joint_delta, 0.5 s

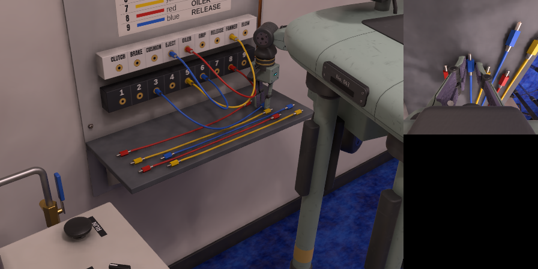R joints 57 95 -90 99 94 -90 105, 742 -73 821, 1 -2 -100, -89 -46 0, 20. Torso joints 614. Base. Camera -605 657 1637, 80 -30 -53, -35 -94 -1

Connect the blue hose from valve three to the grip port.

R494504497520498502524500 T499
